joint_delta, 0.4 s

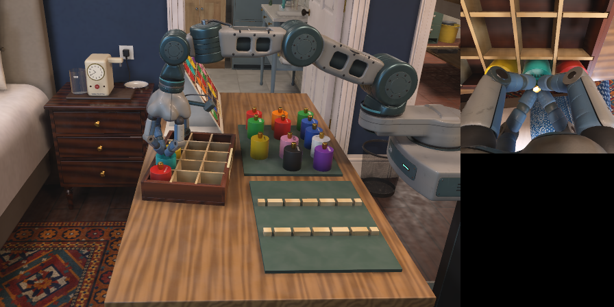R joints 0 -9 61 38 9 74 -38, 789 56 96, 12 -3 -99, 79 61 8, 9, tips 0 -16 154, 14 0 154, 0 12 153, -13 0 154. Torso joints 595. Base. Camera 684 1111 585, -5 -90 -43, -100 4 2

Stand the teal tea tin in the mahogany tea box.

R504496502513491484509491t500505497i489498494m500493496r510498494 B500500500
